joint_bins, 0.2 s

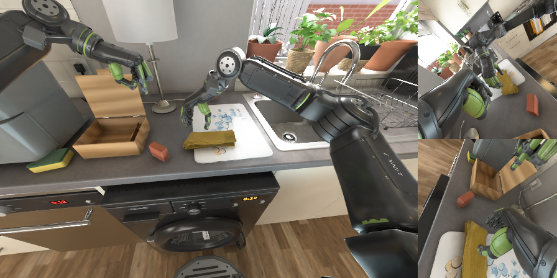R joints 96 26 -75 86 98 -74 -4, 507 -9 94, -5 -3 -100, 41 91 -4, 54, tips 15 12 124, 21 82 125, 4 81 125, -13 82 122, -27 84 110. L joints 111 37 -88 63 143 -83 -56, 526 139 213, 0 -26 -96, -1 96 -26, 0, tips 21 -44 80, 17 -48 125, 6 -44 74, -10 -40 66, -22 -39 60. Torso joints 320. Base. Head -6 42. Camera 107 -8 385, 74 -8 -67, -11 -99 0

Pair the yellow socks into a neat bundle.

124 114 130 112 135 121 94 144 128 128 128 128 128 128 128 128 128 128 128 128 128 128 128 128 128 128 128 128 128 128 0 128 128 128 128 128 128 128 128 128 128 128 128 128 128 128 128 128 128 128 128 128
